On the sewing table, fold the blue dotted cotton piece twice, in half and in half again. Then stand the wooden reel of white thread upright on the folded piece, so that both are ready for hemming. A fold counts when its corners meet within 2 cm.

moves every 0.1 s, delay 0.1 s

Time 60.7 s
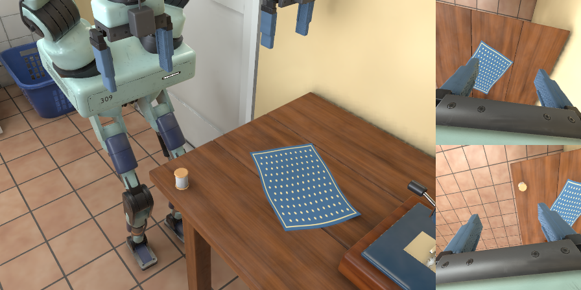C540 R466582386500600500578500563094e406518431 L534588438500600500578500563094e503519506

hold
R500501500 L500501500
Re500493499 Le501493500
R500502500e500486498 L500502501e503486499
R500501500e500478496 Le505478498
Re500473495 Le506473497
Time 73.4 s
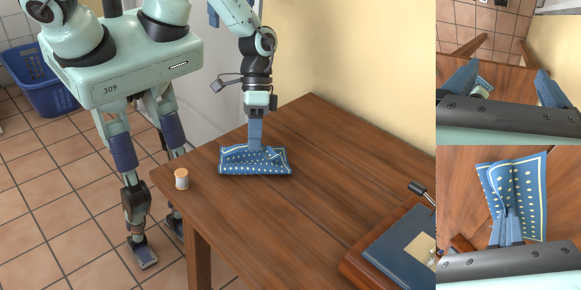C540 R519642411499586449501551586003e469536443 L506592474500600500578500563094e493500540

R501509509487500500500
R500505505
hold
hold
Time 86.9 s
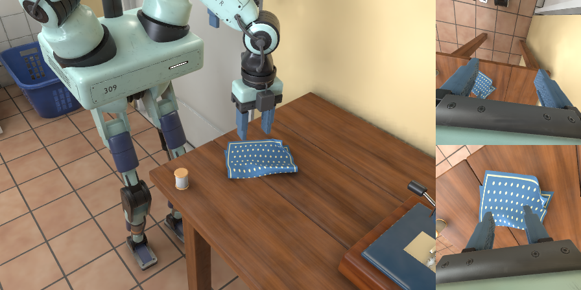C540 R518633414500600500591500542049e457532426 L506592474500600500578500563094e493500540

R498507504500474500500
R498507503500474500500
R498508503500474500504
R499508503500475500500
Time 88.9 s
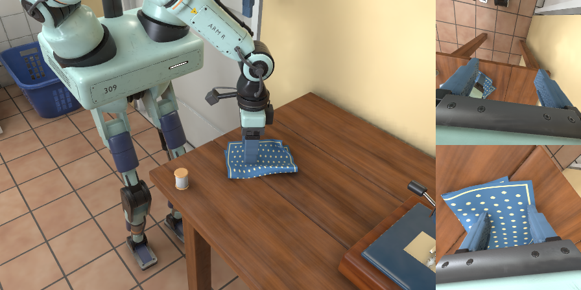C540 R517649417500600498498502600062e458544418 L506592474500600500578500563094e493500540

R500503497500500501490
R500503496
R500503495500501500490
R499503496500501500495
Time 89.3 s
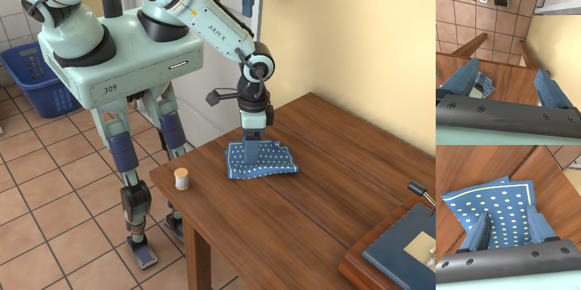C540 R517649417500600499498501600052e458544417 L506592474500600500578500563094e493500540

R499503496
hold
R499503498498500500500
R499501499491500500500
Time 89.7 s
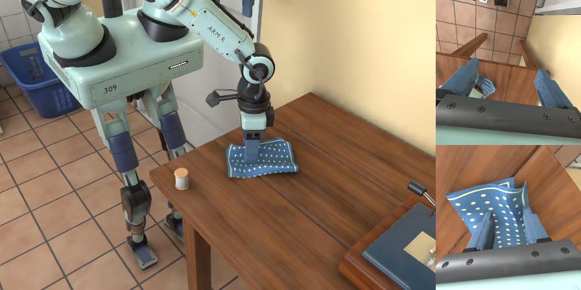C540 R517649416500600499498501600047e458544417 L506592474500600500578500563094e493500540

R499499499484500500500
R499497500478500501500
R499497500475500500500
R499497501474500500500
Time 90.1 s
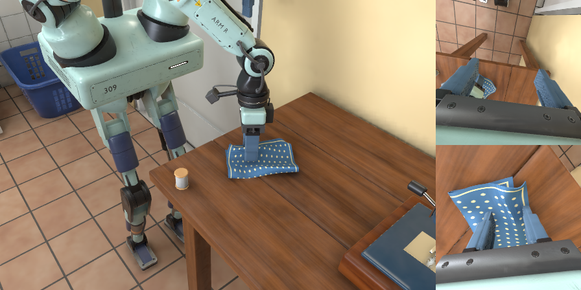C540 R517648416501599487498513599047e461540423 L506592474500600500578500563094e493500540

R499497501473500500500
R499497501473501500500
R499497502474501500500
R499500502481500500500
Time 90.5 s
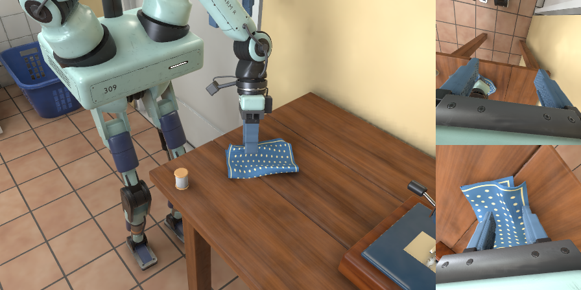C540 R517646417501592460498540592046e467536439 L506592474500600500578500563094e493500540

R499502502489500500492
R499505503495500500500
R499505503498500500493
R499505504
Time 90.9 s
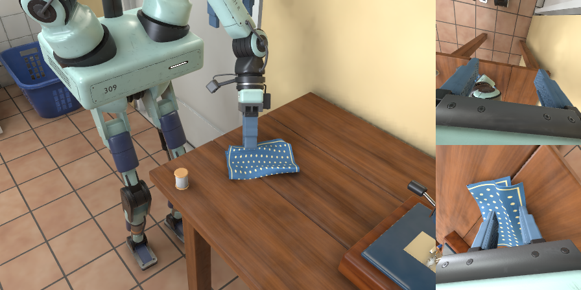C540 R517645418501584446498554584037e471536449 L506592474500600500578500563094e493500540

R499505504500500500494
R499506505
R500505504500500500495
R500505505
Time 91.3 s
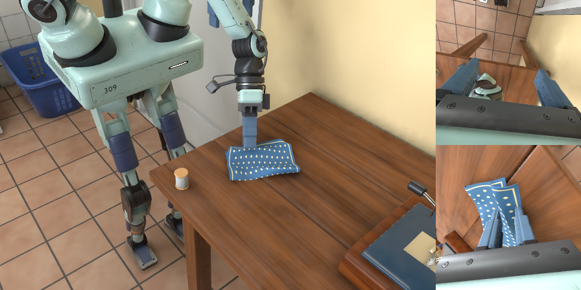C540 R517646418501584446498554584023e472537450 L506592474500600500578500563094e493500540

R500504504
R500505504
hold
R498504501501498500500
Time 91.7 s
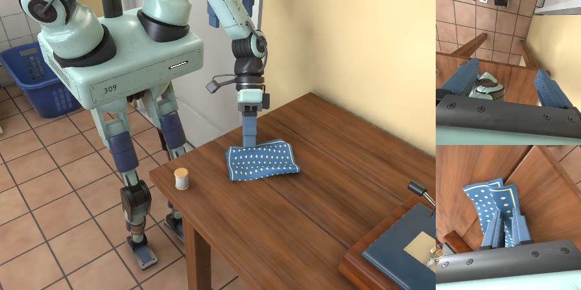C540 R517647419501584445498555584017e472537451 L506592474500600500578500563094e493500540

R497504499501496500500
R496504496501494500500
R495504494501493501500
R495504494
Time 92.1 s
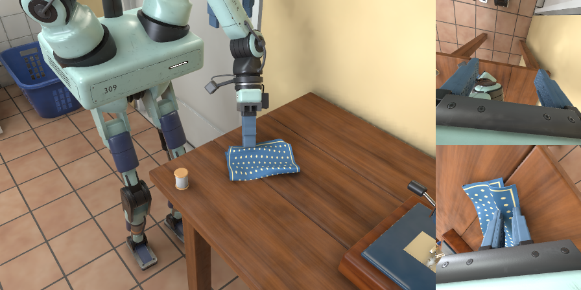C540 R517647419503584445496555584017e471536451 L506592474500600500578500563094e493500540

R496504495500497501497
hold
hold
hold
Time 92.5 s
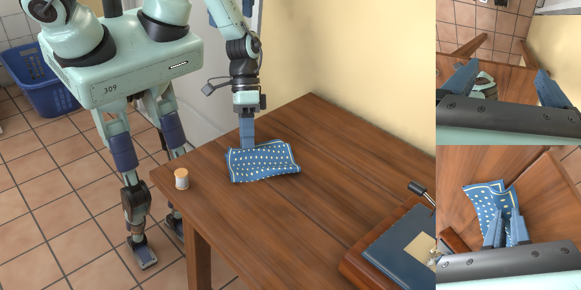C540 R516647418506584446491554583014e471535451 L506592474500600500578500563094e493500540

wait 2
R497503497500498500503
R496503495500496500503
R496503495500496500503
hold
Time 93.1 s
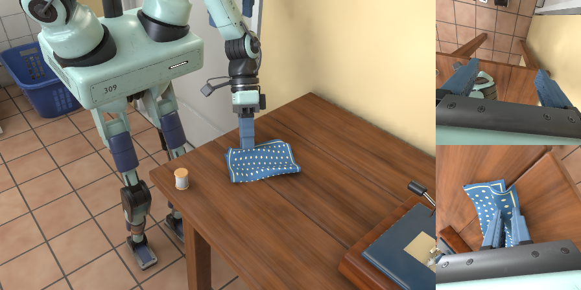C540 R516647418507584446490555583016e471535451 L506592474500600500578500563094e493500540

hold
hold
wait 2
R499501499
R500497500501501501503
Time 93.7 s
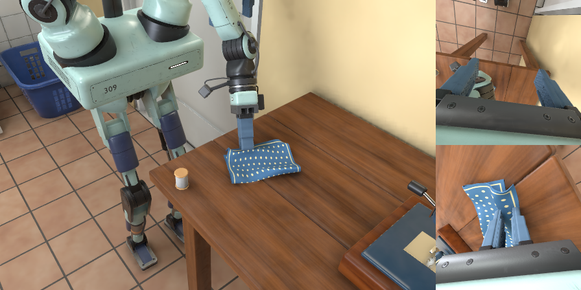C540 R515647417508584446488554583016e470534451 L506592474500600500578500563094e493500540

R500490501504501501500
R500484501508502501511
R500481502512505500500
R500482501515509500511
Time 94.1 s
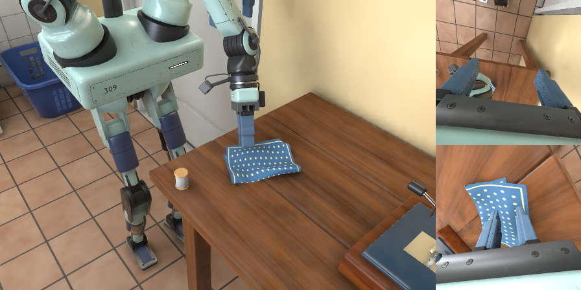C540 R515644418507586450489550586028e468533449 L506592474500600500578500563094e493500540

R499484500517512499500
R499485499518514499510
R497487496518515498500
R497488494518515498511
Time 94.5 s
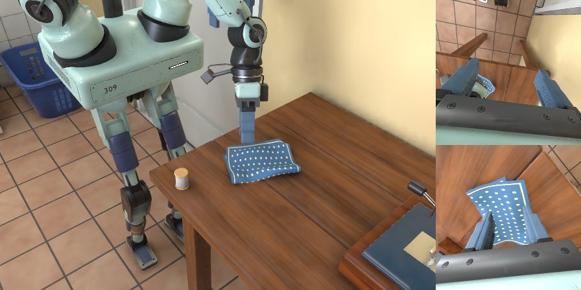C540 R515639418502594466501534594048e463529438 L506592474500600500578500563094e493500540

R497489492519516498500
R496491490519515498510
R496492488519516498500
R496494487518515498500
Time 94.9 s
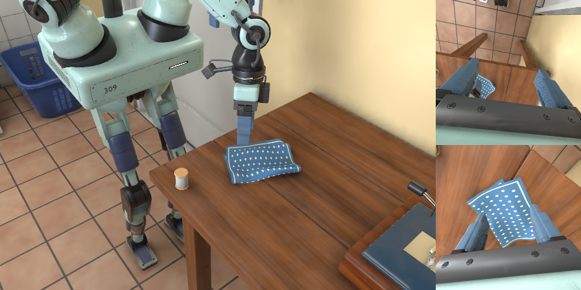C540 R514635415500599486518514597069e456530427 L506592474500600500578500563094e493500540

R497497491513511499500
hold
hold
hold
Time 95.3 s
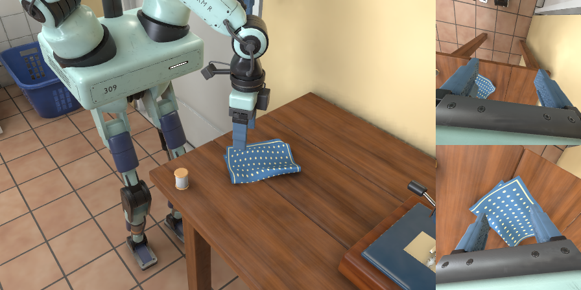C540 R513634412500600500529500596069e452532420 L506592474500600500578500563094e493500540

hold
hold
R500503490507501498488 L512503480499494501490
R500506481514503495476 L525507460497488502480
R500509473520504493500 L534512443496482503500
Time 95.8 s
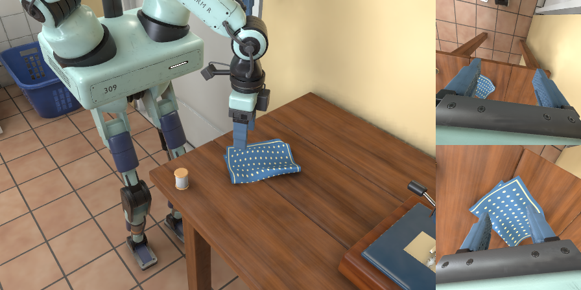C540 R513634412501600501529499596060e452533419 L506592473500600500577500563087e493500539

R500510472522504492488 L536516438495481503490
R500510476523504491500 L532519441495480503500
R500510480523504491488 L528521445495480503490
R501510484523505491500 L523523449495480503500
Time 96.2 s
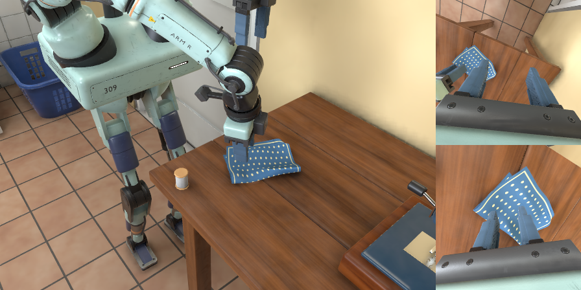C540 R513637404509597523532475591033e445542407 L517596455497600495563506577064e501500521

R502510487522505491490 L519524451494480503490
R502510491521505491500 L514526457494480503500
R502510496519504492500 L509527463494480503492
R501512498513503494500 L502529469494480502500
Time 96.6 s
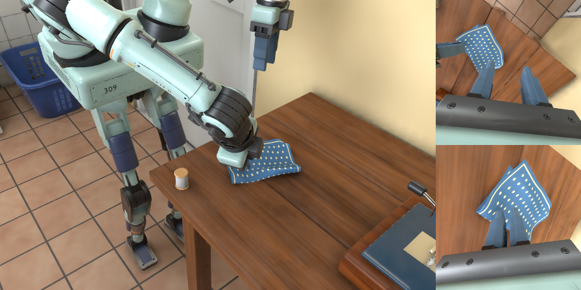C540 R514640399519587546533450580011e440556398 L524604439495599489544512589044e506505506

R501514500507501497500 L497530474494480502493
R500515500 L493533477494480501500
R500516501501500500500 L490537479495480501494
R500512500 L488542479495480500500
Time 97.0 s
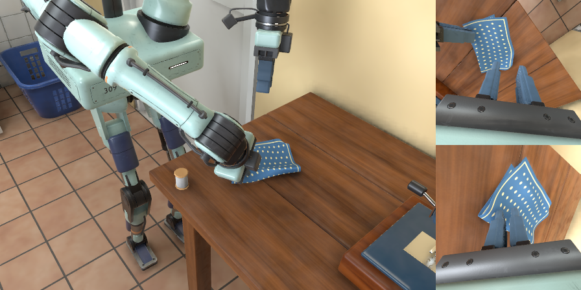C540 R514645399524580555532440573011e439564396 L524615429496598481520520596023e508509496

L485545478495480500493
L483548479494480500500
L483547480494481501500
L488535486496487500500
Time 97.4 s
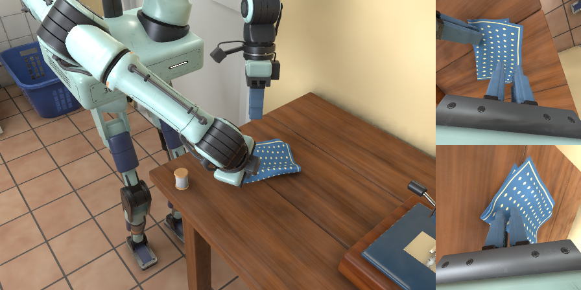C540 R514647399525580555532439573011e440566396 L519629422501597475499525597016e507513484

hold
L498507497499497500500
hold
hold
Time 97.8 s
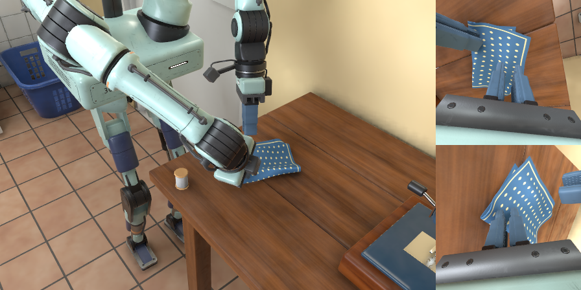C540 R514647399524580555532439573011e440566396 L517636420503596473490528596016e504517476

hold
L500513501496500499500
L500525501492500499497
L500532502491500499500
L500528500492500499500
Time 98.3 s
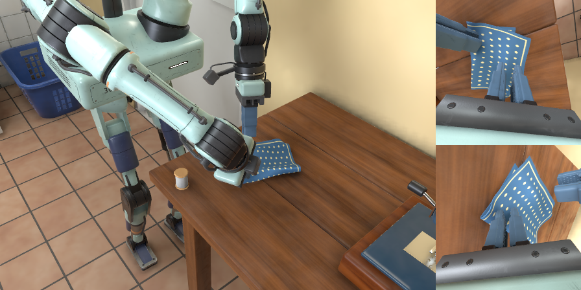C540 R514647399525580555532439573011e440566396 L517639420504595470490531595013e505519475

L500521500
L500515500
L500509500
L500505499
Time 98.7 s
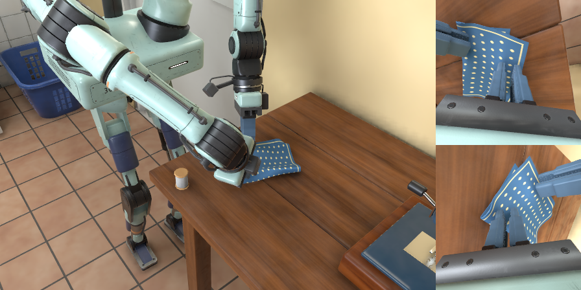C540 R514647399524580555532439573011e440566396 L516647420505593463490537592013e508524471

L499503497500499500500
L499502494500498500500
L498502490500496501500
L497502488500494501500
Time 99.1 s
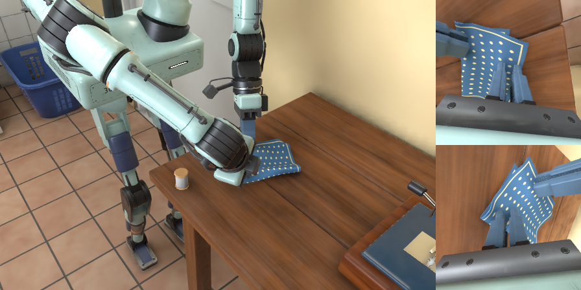C540 R514647399525580555532439573011e440566396 L516648419505593463489538592013e507525470

L497502487500494500500
L496502487500494500500
L497502488500494500500
L497503489501495500500
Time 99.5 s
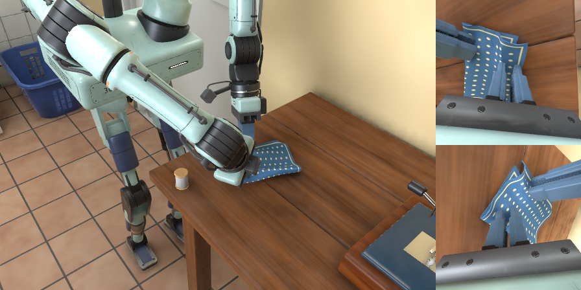C540 R514647399525580555532439573011e440566396 L515648416507593463484538591013e504525468

L498504492507496501500
L499504495513498503500
L499505497518499504500
L500505498521500505500
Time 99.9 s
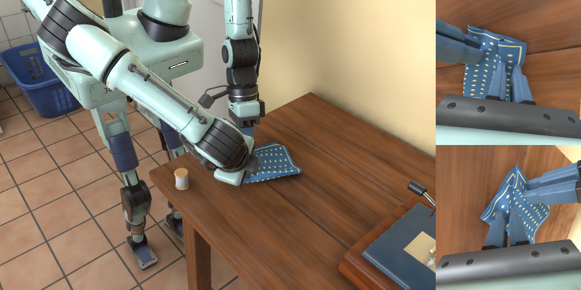C540 R514647399525580555532439573011e440566396 L515648413508595468479533592013e500526465

L500505499520500505500
L500505499518500504500
L500504499512500503500
hold
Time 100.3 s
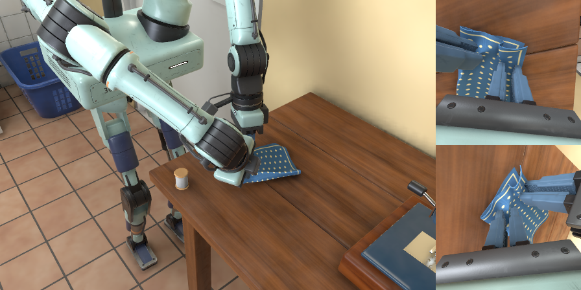C540 R514647399525580555532439573011e440566396 L515649413503599489478511597013e498530461

hold
hold
hold
R498493496 L500502499507500501500
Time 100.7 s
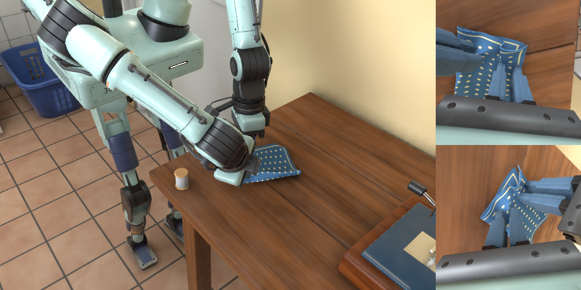C540 R514647399525580555532439573011e440566396 L515649413501600495477505597013e498532459

R496483492499500500510 L500501499513500503497
R491471484497500501500 L500500499517500504496
R487463478494500503512 L500500499516500504497
R480457470491500504500 L500500499513500503500
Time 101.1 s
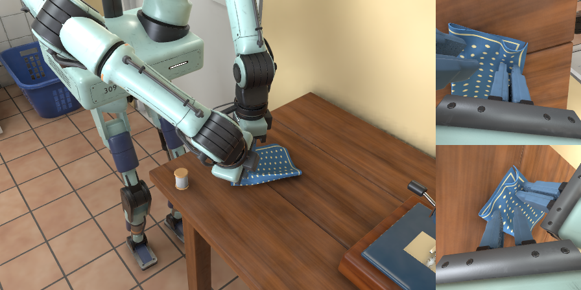C540 R512641396524581554533441574030e438563395 L515649412498600507478493597006e498535457

R476456466491500505500 L501501498509500502495
R480466473493500503500 L501502497
R488481484 L501502496
L501502497496500499500
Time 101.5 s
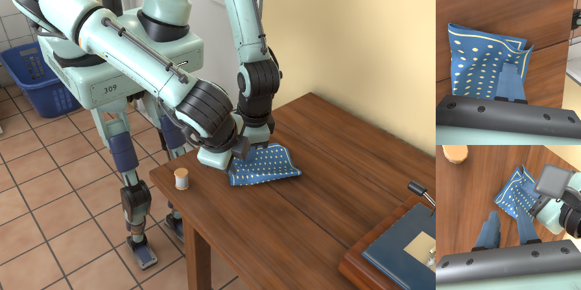C540 R506629387521586547535449578030e434552396 L515649412496599516478483596000e497540454

L500503498489500497500
L500503500482500496500
L500503500479500495506
L500502500481500496500
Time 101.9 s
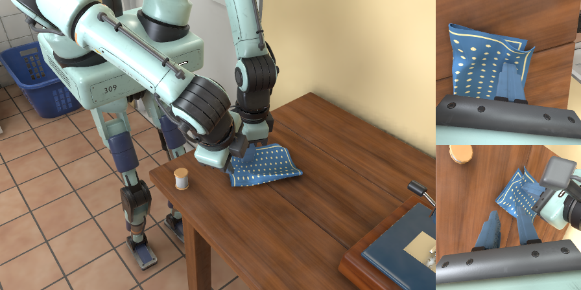C540 R505628386521586546535450579030e434551396 L515649411499600505477495597000e497537455

L500501498486500497513
L501502496495500499500
L501502494502500501514
L501503492505500501500
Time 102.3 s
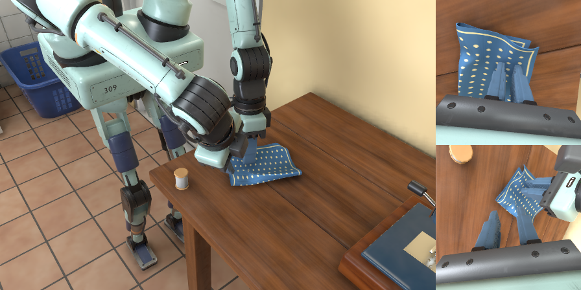C540 R505628386521586546535450579030e434551396 L516649410502600491477509597026e498531459

L501503491506500501514
L502503489
L502503490503500501513
L503502489
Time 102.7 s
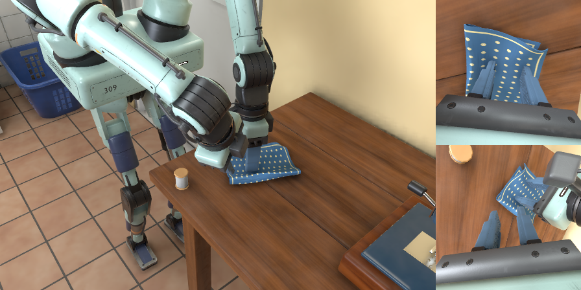C540 R505628386521586546535450579030e434551396 L516649407501600497477503597053e498535457

L502502490501500501512
L503502489500500500500
L502502490500500500512
L502502490
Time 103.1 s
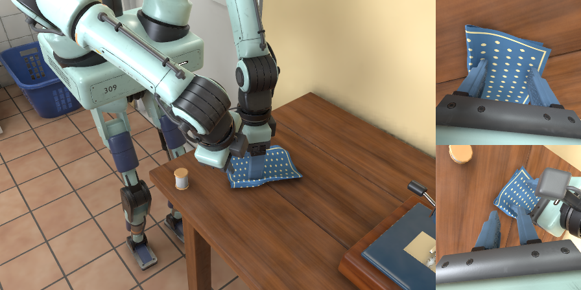C540 R505628386521586546535450579030e434551396 L517649404500600498477502597077e498538455

L502502491500500500511
L502502491
L502501492
L501502494501500500500
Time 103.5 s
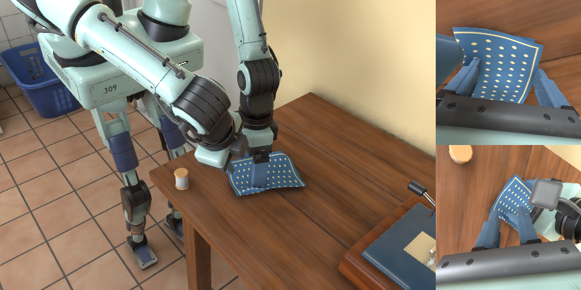C540 R505628386521586546535450579030e434551396 L518649401500600498477502597088e498540454

hold
hold
L500502500501500500500
hold
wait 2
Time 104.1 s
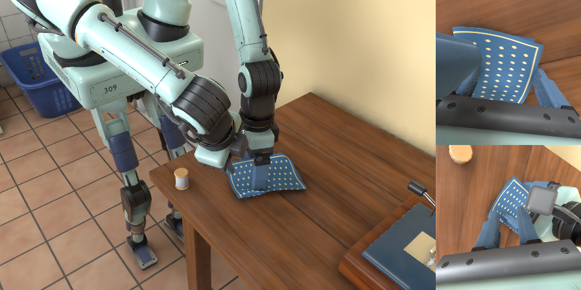C540 R505628386521586546535450579030e434551396 L518649400500600499477501597088e498541454

R497500493 L500497501
R495500488500501501505 L501491502
R499502490498506503500 L504481506
R506503498495512506505e502492504 L507472511
R513504507493517508500 L510467519500502500500
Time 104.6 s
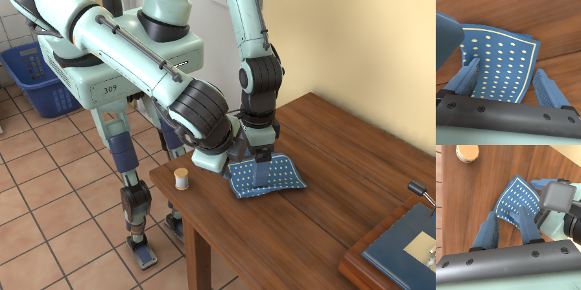C540 R505628383521587545538451578040e434552396 L518646401500600499477501597088e498540454

R516504511492519509505 L512468527500505500500
R516505511492520510500 L511470539501509500500
R517504511492521509505 L510472549501511500500
R516504511492521509500 L508474560501513500500
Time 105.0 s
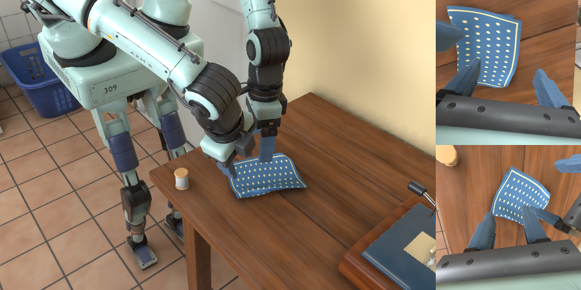C540 R509629386520592534556461573045e436547399 L522637408500600499482501598088e500530461

R516504511492521509505 L505475567500513500500
R516504511492520509500 L502476571500513500500
R516504511492520510505 L498475571500513500500
R516504511492520510500 L493474566501513501500
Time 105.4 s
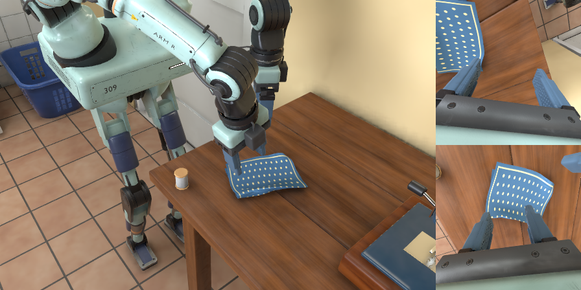C540 R515631389516597520577475559060e442542405 L524628431501600499498501600088e502516476

R515504511492520510505 L488472560501514501503
R515504511492520509500 L484470552501517500500
R515504512492520509505 L481467546501520500500
R515504512492520509500 L479465542501522500500
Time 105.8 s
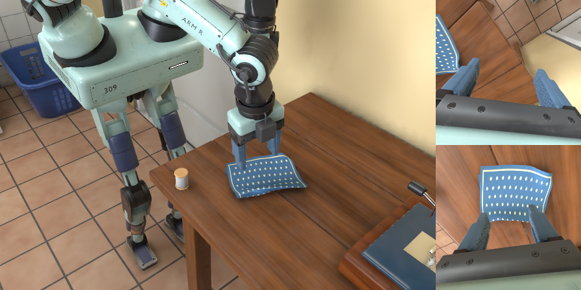C540 R519632393509599509590489542070e451541412 L520618450500600499514501599091e501505495

R515503511493520509500 L478463541501523500500
R510503508495514506500 L478461539501523500500
R506501505497508503500 L477459538500523500500
L476458536500523500500
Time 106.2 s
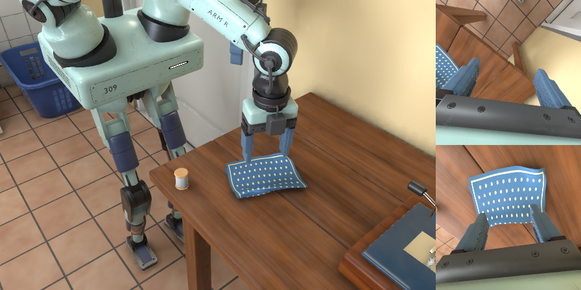C540 R524633396501600501597499524070e460542420 L513606463500600500539500592091e499500516

R500500500 L476459534501522500500
L483470525501516500500
L491483514
L497493504
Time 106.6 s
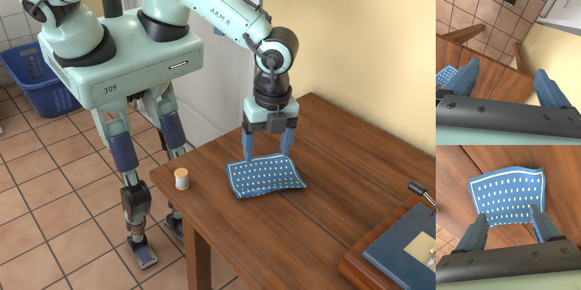C540 R524633397500600500597500523070e460542421 L506595472500600499557500582091e498501538

hold
hold
L500500500
R500505495500502500490
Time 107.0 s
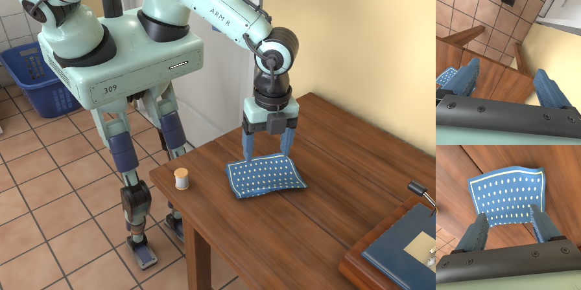C540 R524633397500600500597500523070e460542421 L505594474500600500559500581091e498502540

R500513486500505500500
R500522476500507500490
R501527470500509500500
R501527473500507500500
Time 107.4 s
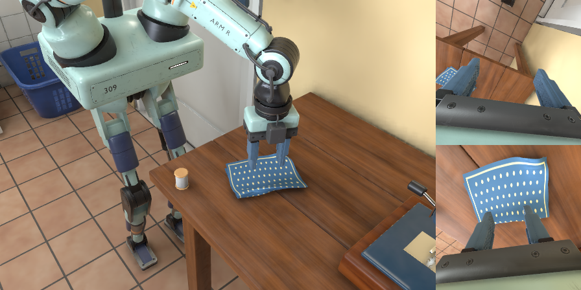C540 R524637392500600500598500518050e461546420 L505594474500600500559500581091e498502540

R501524481500505500500
R501518489
R501512493500499500500
R501507493500498500500
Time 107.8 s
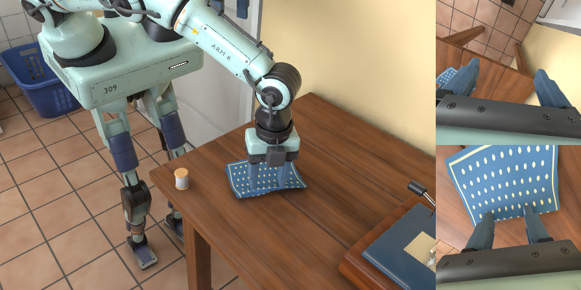C540 R524644386500600500599500513050e463555417 L505594474500600500559500581091e498502540

R502504493500496500500
R502503492500496500500
R502504492500495500500
R501505493500496500500
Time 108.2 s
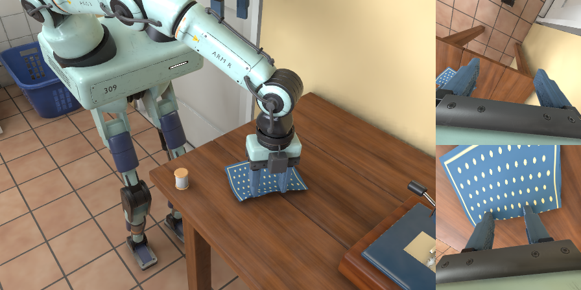C540 R525646384500600500599500516050e463559417 L505594474500600500559500581091e498502540

R502506493500496500500
R501506494500497500500
R501508496500497500500
R501507497
